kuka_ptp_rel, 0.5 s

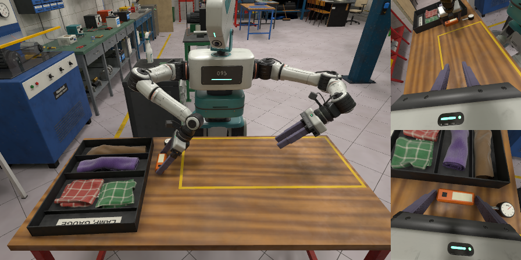R joints 103 27 -122 97 -95 98 157, 463 -285 843, 0 -60 -80, -100 0 0, 123. L joints 86 57 -80 79 -48 81 -79, 510 208 979, -4 -75 -67, -99 13 -9, 40. Torso joints 301. Base. Camera 1299 -106 1535, -85 -2 -53, -1 100 -2

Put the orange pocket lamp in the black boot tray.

R: GRIP(109.7)
